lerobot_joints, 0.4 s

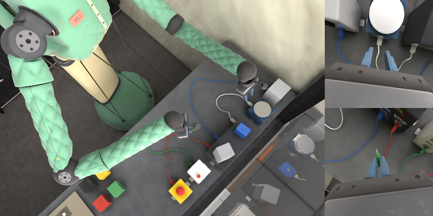R joints 38 45 -57 112 46 -77 26, 722 -183 121, 30 16 -94, 48 -88 0, 9. L joints 34 10 -24 81 21 -88 3, 922 116 101, 31 -11 -94, -34 -94 0, 33. Torso joints 900. Base. Camera 825 -440 1336, -22 24 -95, 89 44 -9
{"right_j1.pos": 38.0, "right_j2.pos": 45.0, "right_j3.pos": -56.9, "right_j4.pos": 111.5, "right_j5.pos": 46.3, "right_j6.pos": -76.7, "right_j7.pos": 26.5, "right_grip.pos": 8, "left_j1.pos": 33.7, "left_j2.pos": 9.8, "left_j3.pos": -24.3, "left_j4.pos": 80.9, "left_j5.pos": 20.8, "left_j6.pos": -88.3, "left_j7.pos": 3.1, "left_grip.pos": 30, "t1.pos": 900.2, "forward.pos": 0.0, "left.pos": 0.0, "turn_left.pos": 0.0}

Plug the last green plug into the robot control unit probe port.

{"right_j1.pos": 39.4, "right_j2.pos": 32.3, "right_j3.pos": -55.8, "right_j4.pos": 102.3, "right_j5.pos": 34.1, "right_j6.pos": -85.6, "right_j7.pos": 49.6, "right_grip.pos": 0, "left_j1.pos": 33.6, "left_j2.pos": 9.8, "left_j3.pos": -24.3, "left_j4.pos": 81.0, "left_j5.pos": 20.7, "left_j6.pos": -88.4, "left_j7.pos": 3.2, "left_grip.pos": 30, "t1.pos": 900.2, "forward.pos": 0.0, "left.pos": 0.0, "turn_left.pos": 0.0}
